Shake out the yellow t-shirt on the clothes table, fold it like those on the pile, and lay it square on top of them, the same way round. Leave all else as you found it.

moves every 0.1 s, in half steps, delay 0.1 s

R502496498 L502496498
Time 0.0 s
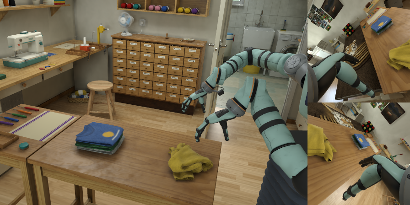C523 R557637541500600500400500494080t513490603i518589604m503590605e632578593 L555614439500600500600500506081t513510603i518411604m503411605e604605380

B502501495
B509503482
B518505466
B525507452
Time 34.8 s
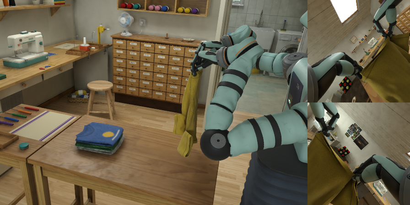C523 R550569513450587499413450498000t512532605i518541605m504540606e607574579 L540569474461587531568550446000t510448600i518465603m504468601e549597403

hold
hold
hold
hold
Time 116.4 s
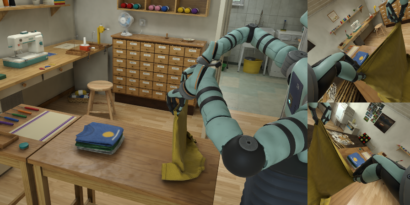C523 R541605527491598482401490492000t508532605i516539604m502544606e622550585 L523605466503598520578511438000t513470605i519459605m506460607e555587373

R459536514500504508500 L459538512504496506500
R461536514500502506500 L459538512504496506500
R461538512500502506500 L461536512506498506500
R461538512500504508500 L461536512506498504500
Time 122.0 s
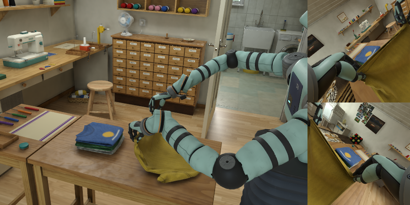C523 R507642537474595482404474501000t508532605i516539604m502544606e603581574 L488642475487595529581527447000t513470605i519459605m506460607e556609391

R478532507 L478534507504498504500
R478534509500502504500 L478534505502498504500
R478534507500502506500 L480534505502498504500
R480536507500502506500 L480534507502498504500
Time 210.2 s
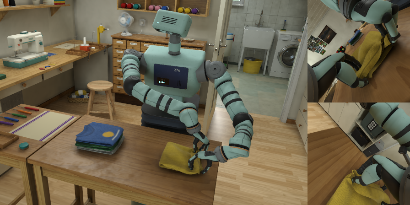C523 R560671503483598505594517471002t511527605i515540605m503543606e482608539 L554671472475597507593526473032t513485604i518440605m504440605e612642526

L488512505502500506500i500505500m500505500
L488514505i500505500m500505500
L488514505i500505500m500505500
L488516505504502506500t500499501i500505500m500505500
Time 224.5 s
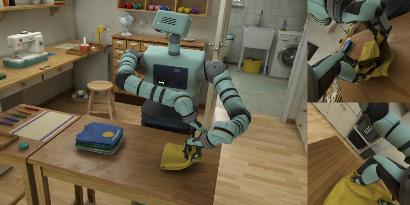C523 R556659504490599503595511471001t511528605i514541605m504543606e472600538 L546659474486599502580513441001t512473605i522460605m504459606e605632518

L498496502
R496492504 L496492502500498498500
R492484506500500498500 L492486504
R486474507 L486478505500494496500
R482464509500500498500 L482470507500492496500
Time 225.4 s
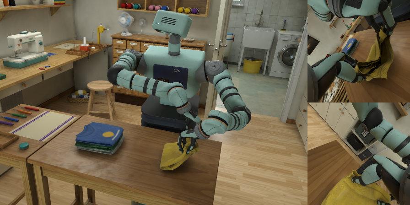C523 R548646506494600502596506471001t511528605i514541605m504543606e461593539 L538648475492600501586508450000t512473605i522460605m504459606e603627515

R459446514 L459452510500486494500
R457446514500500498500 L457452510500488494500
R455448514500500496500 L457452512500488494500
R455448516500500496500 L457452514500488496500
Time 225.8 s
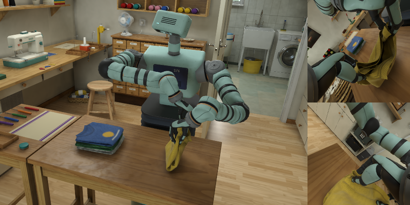C523 R539635509497600501596503471001t511528605i514541605m504543606e451588542 L529638477497600501591503459000t512472605i522460605m504459606e599620512

R455448516500500496500 L457452514498490496500
R455450516 L457452514498490496500
R457452514500500498500 L457452514498490498500
R461454512498500498500 L461454514498490498500
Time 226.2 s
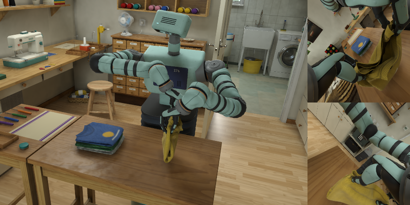C523 R530624511499600501596501471001t511528605i514541605m504543606e441583546 L519628479500600500594500466000t512472605i522460605m504459606e593614509

R467458512 L467460512498492500500
R475466511 L473468511500494502500
R484476507 L484476507
R490484505 L490482503500498500500
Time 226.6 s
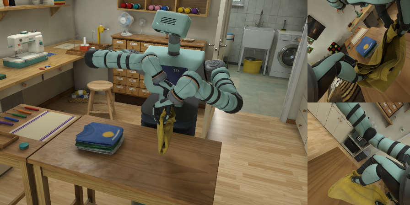C523 R524617513500600500596500471001t511528605i514541605m504543606e436580550 L513622481500600500596500471000t512472605i522460605m504459606e589609508

R494490504502500500500
hold
hold
hold
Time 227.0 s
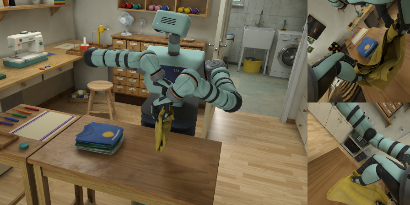C523 R523616513500600501596500471001t511528605i514541605m504543606e435579550 L513621481500600500596500471000t512472605i522460605m504459606e588608508

hold
hold
R502498502e502496500
hold
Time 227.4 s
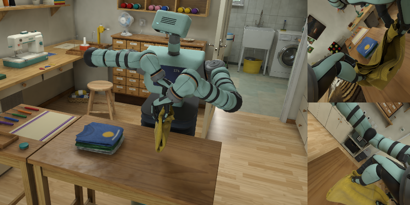C523 R523616513500600501596500471001t511528605i514541605m504543606e435579550 L513621481500600500596500471000t512472605i522460605m504459606e588608508

hold
hold
hold
hold
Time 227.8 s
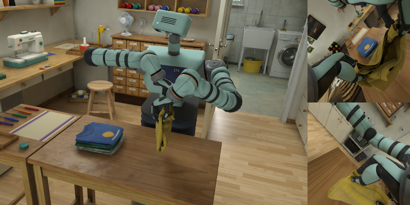C523 R523616513500600501596500471001t511528605i514541605m504543606e435578550 L513621481500600500596500471000t512472605i522460605m504459606e588608508

L502496504
hold
hold
hold
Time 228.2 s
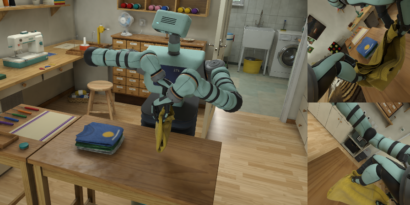C523 R523616513500600501596500471001t511528605i514541605m504543606e435578550 L513621481500600500596500471000t512472605i522460605m504459606e589608508

hold
hold
hold
hold
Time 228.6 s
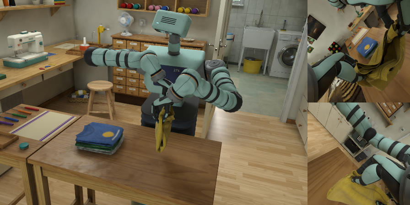C523 R523616513500600501596500471001t511528605i514541605m504543606e436578550 L513621481500600500596500471000t512472605i522460605m504459606e589608508

hold
hold
hold
hold
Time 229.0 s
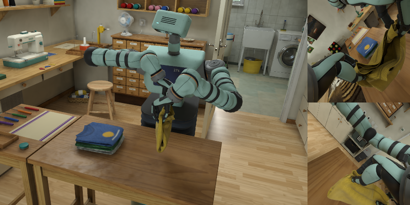C523 R523616513500600501596500471001t511528605i514541605m504543606e436578550 L513621481500600500596500471000t512472605i522460605m504459606e589608508

hold
hold
hold
hold
hold
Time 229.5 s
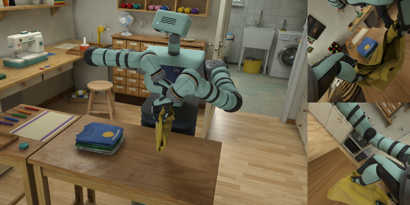C523 R523616513500600501596500471001t511528605i514541605m504543606e436578550 L513621481500600500596500471000t512472605i522460605m504459606e589608508

hold
R504492504 L504492502
R508486504 L508486500
R510480503498500500500 L512480501
R512478503 L516476501e500494498
R512476503 L516474501
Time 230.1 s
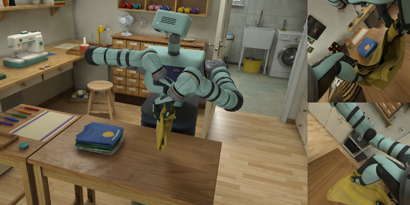C523 R525613513500600500596500471001t511528605i514541605m504543606e437576550 L515618481500600500596500471000t512472605i522460605m504459606e590607508

R512476503 L514476501
R510480505 L512480501
R508484504 L510484501
hold
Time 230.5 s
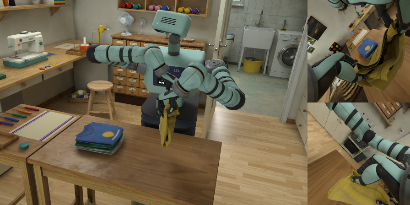C523 R527609514500600500596500471001t511528605i514541605m504543606e439574550 L518614480500600500596500471000t512472605i522460605m504459606e591604508

hold
R500498502
hold
hold
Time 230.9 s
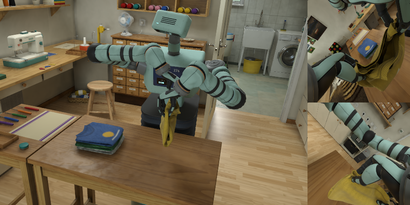C523 R528609513500600500596500471001t511528605i514541605m504543606e440574549 L518613480500600500596500471000t512472605i522460605m504459606e591604508

hold
hold
B500499500
B500492500
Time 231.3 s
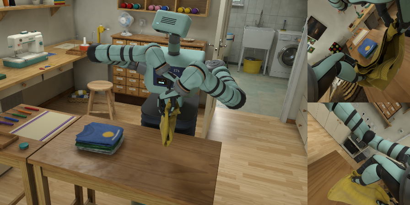C523 R528609513500600500596500471001t511528605i514541605m504543606e439574549 L518613480500600500596500471000t512472605i522460605m504459606e591604508

B499480500
B497466500
B496454500
B496446500
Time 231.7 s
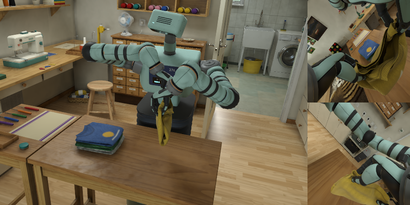C523 R515609518500600500596500471001t511528605i514541605m504543606e425574554 L506613485500600500596500471000t512472605i522460605m504459606e578604512

B496442500
B496441501
B497445501
B497454500
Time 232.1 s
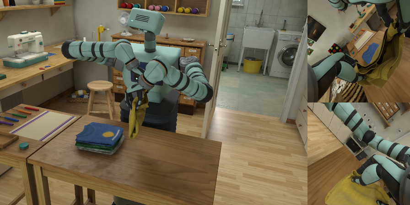C523 R490609526500600500596499471001t511528605i514541605m504543606e403574562 L481613493500600500596499471000t512472605i522460605m504459606e554604521

B498464499
B499477500
hold
hold
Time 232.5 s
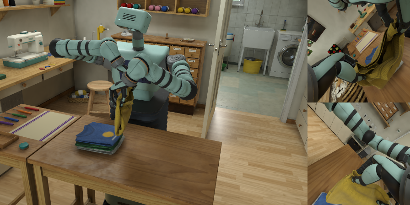C523 R479609530501600500596499471001t511528605i514541605m504543606e393574565 L470613497501600500596499471000t512472605i522460605m504459606e544604524

hold
hold
hold
hold
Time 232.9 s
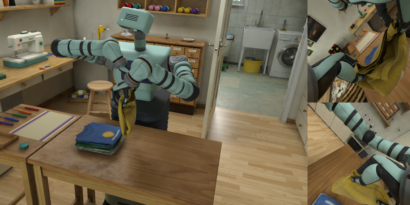C523 R481609529500600500596500471001t511528605i514541605m504543606e393574565 L472613496500600500596500471000t512472605i522460605m504459606e544604524

hold
hold
hold
hold
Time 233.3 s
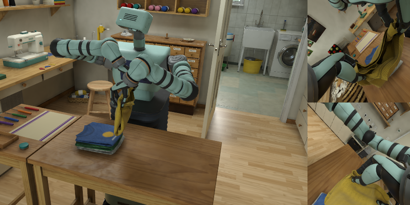C523 R481609529500600500596500471001t511528605i514541605m504543606e393574565 L471613496500600500596500471000t512472605i522460605m504459606e544604524

hold
hold
hold
hold
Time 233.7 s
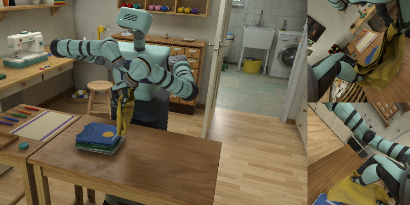C523 R481609529500600500596500471001t511528605i514541605m504543606e393574565 L471613496500600500596500471000t512472605i522460605m504459606e544604524

hold
hold
hold
hold
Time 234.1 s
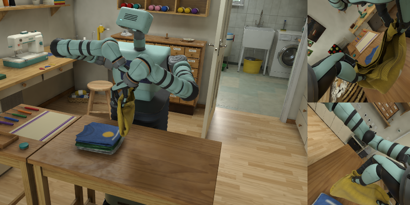C523 R481609529500600500596500471001t511528605i514541605m504543606e393574565 L471613496500600500596500471000t512472605i522460605m504459606e544604524

hold
hold
hold
hold
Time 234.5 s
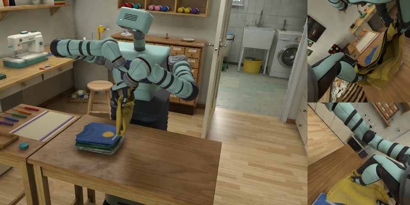C523 R481609529500600500596500471001t511528605i514541605m504543606e393574565 L471613496500600500596500471000t512472605i522460605m504459606e544604524

hold
hold
hold
hold
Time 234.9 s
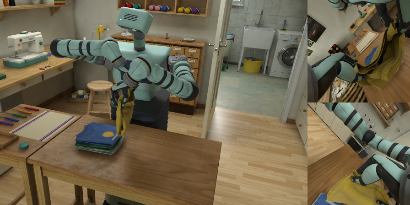C523 R481609529500600500596500471001t511528605i514541605m504543606e393574565 L471613496500600500596500471000t512472605i522460605m504459606e544604524

hold
hold
hold
hold
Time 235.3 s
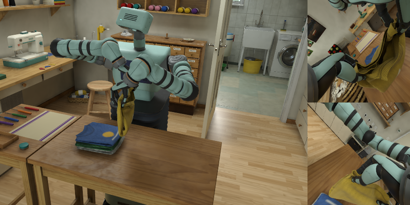C523 R481609529500600500596500471001t511528605i514541605m504543606e393574565 L471613496500600500596500471000t512472605i522460605m504459606e544604524

hold
hold
hold
hold
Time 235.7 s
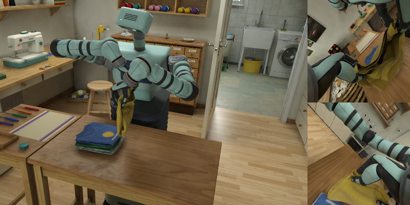C523 R481609529500600500596500471001t511528605i514541605m504543606e393574565 L471613496500600500596500471000t512472605i522460605m504459606e544604524

hold
hold
hold
hold
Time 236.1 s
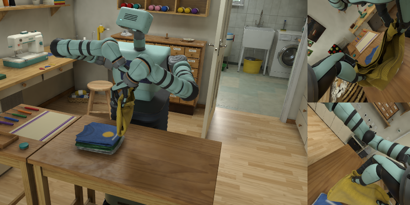C523 R481609529500600500596500471001t511528605i514541605m504543606e393574565 L471613496500600500596500471000t512472605i522460605m504459606e544604524

hold
hold
hold
hold
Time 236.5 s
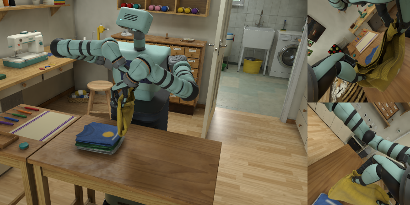C523 R481609529500600500596500471001t511528605i514541605m504543606e393574565 L471613496500600500596500471000t512472605i522460605m504459606e544604524

hold
hold
hold
hold
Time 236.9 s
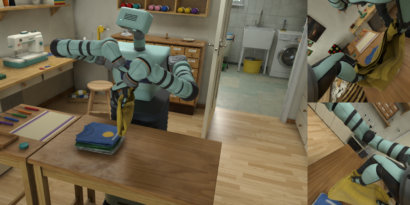C523 R481609529500600500596500471001t511528605i514541605m504543606e393574565 L471613496500600500596500471000t512472605i522460605m504459606e544604524

hold
hold
hold
R500500504 L500500504
R500506504 L500504504
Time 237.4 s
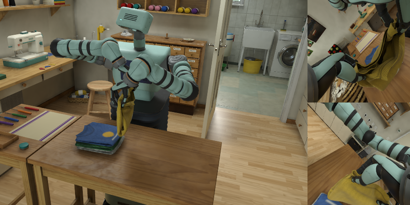C523 R481609529500600500596500471001t511528605i514541605m504543606e392574565 L471613496500600500596500471000t512472605i522460605m504459606e544604524

R500510506 L500510506
R500514506 L500514506
R498516508 L500516506
R496520508 L500520506
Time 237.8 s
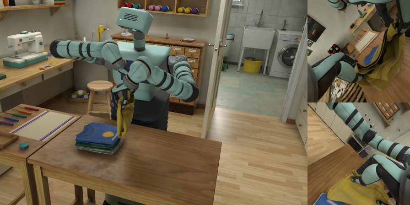C523 R481612530500600500596500471001t511528605i514541605m504543606e392576565 L471617497500600500596500471000t512472605i522460605m504459606e545607524

R492522508 L498520506
R488522507 L492520508
R480520509498500498500 L484520509498496498500
R471518511498500496500 L476516509498494496500
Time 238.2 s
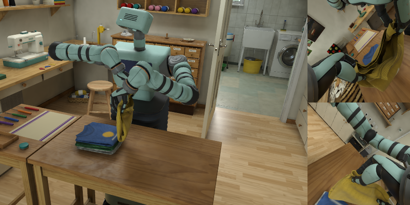C523 R478618531500600500596499471001t511528605i514541605m504543606e388579566 L470622498500600500596500472000t512472605i522460605m504459606e545611525

R467512510498500494500 L469510510498494494500
R465508510498500494500 L469508510498494494500
R467508510500498494500 L470508508498492494500
R467508510500498494500 L470506508498492494500
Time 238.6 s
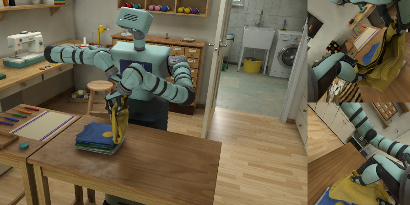C523 R471621533505600498596495471001t511528605i514541605m504543606e380584571 L464625499505600499597495477000t512472605i522460605m504459606e540610524

R467506510498498496500 L470504508498492494500
R466506508498498496500 L470504508498492496500
R468506508498498494500 L472506509498492496500
R470508508498498494500 L472508509496492494500
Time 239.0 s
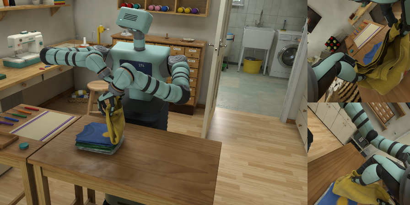C523 R464623534509600497596490473001t511528605i514541605m504543606e373588576 L457627501510600499598490483000t511472605i522460605m504459606e534609525

R470512508498498494500 L474510507496492492500
R472514507498498494500 L476512507498492494500
R476512507498500494500 L478510505500492496500
R480510505498500496500 L482510505498494496500
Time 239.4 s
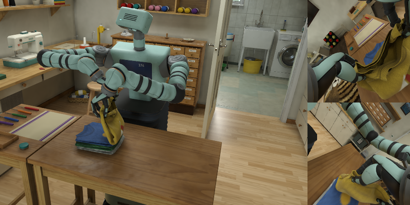C523 R457626536515599496595485474001t511528605i514541605m504543606e367593582 L451630502515599498598485489000t511472605i522460605m504459606e528608525

R484510503498498496500 L486508505498494496500
R488508503 L488506503498496496500
R492504504500500498500 L492504502500498498500
R496502504500500498500 L496500502500498498500
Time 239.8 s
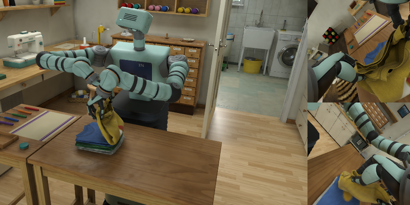C523 R454629536517598495595482475001t511528605i514541605m504543606e365595585 L447632502518598498598482492000t511472605i522461605m504459606e525608526

L500498504
hold
hold
hold
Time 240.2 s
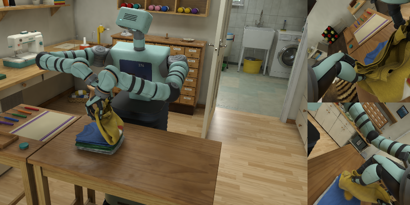C523 R453629536518598495595481475001t511528605i514541605m504543606e365596585 L447633502519598499598481493000t511472605i522461605m504459606e525608526

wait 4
R498500502 L500498502500498500500
R494502502498500498500 L496502502
R490506503498500496500 L490504503500496496500
R486510505 L488508505498494494500
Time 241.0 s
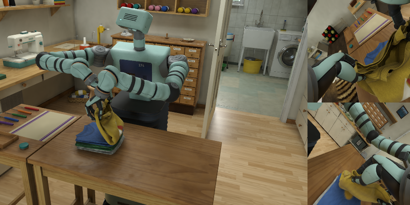C523 R452630536519598494595480475001t511528605i514541605m504543606e363597587 L446634502520598499598480494000t511472605i522461605m504459606e523608526

R482514505498498496500 L484512505498492494500
R480518505498498494500 L480514505500490494500
R480520505498498494500 L480514505500490494500
R480522505498498494500 L480516505498490492500
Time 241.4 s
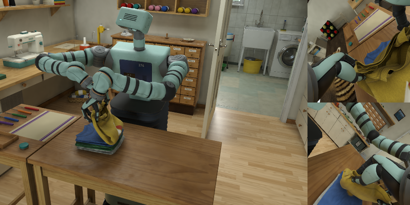C523 R448634537523597494594476476001t511528605i514541605m504543606e361602592 L442637503525597501597475501000t511472605i522461604m504459606e518607527

R480522505498500492500 L482518503498490492500
R482522505498500492500 L482518505500490492500
R484524505498498494500 L482518505500490494500
R484524505498498494500e495520516 L484520503498490494500
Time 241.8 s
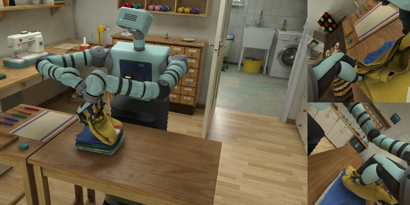C523 R443639538529595493593470477001t511528605i514541605m504543606e358607597 L437641503531595503595469508000t511472605i522461604m504459606e511607530

R486526503498498494500 L486520503500490492500
R488526503498498494500 L488520503500488492500
R488524503498500494500 L490520503500488494500
R490524503498500496500 L492518504500490496500
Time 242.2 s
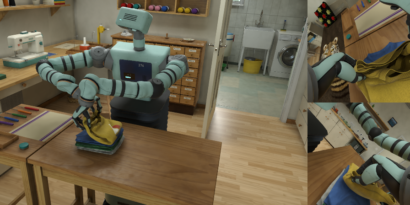C523 R439646538534594492591465479001t511528605i514541605m504543606e357612601 L434647503536593507592463516000t511472605i522461604m504459606e505607532

R494522504498500498500 L494516504498494498500
R496516504500500498500 L496512502498494500500
R498512502 L498508502500496500500
R500506502 L500504504500498500500
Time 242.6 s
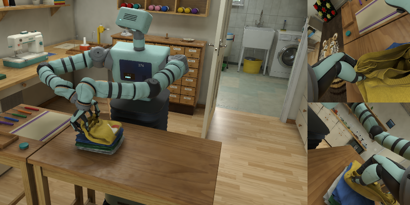C523 R438651538536593492590463479001t511528605i515541605m504543606e357615603 L432651504537592509590462521000t511472605i522461604m504459606e502608534

R502502502
L504498502
hold
hold
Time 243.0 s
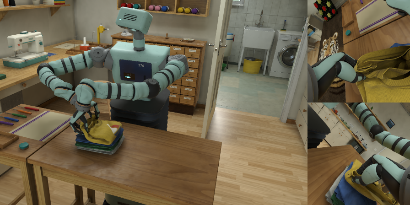C523 R437652538536593492590463479001t511528605i515541605m504543606e357616603 L431652504537592509590462521000t511472605i522461604m504459606e502608534

hold
hold
L504496502
L506496502
